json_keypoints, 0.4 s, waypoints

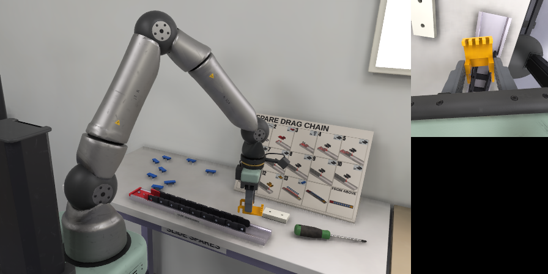R 386 -262 92, 0 0 -100, -97 -24 0, 42. Base. Camera -469 -567 603, 83 45 -32, 48 -88 2
{"arm": {"points": [385.3, -262.4, 212.5, 415.8, -254.9, 92.6, 355.5, -270.0, 92.4]}, "base": [0.0, 0.0, 0.000]}

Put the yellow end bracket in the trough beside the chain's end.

{"arm": {"points": [371.5, -274.4, 198.5, 397.9, -274.5, 78.5, 345.7, -274.6, 78.4]}, "base": [0.0, -0.5, 0.000]}
